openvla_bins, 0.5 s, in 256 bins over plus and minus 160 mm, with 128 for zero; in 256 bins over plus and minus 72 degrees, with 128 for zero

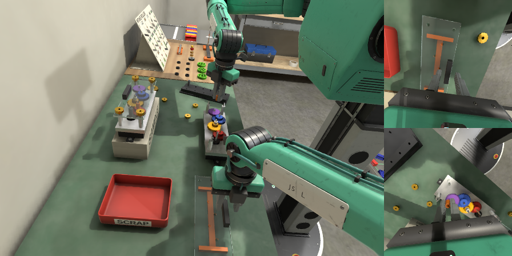R 99 -120 848, -10 78 62, 71 49 -50, 12. L 91 199 565, -10 78 62, 99 10 5, 34. Base. Camera 552, 10 -78 -62

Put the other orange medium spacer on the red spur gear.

134 177 67 126 141 137 0 128 128 128 128 128 128 80 128 128 128
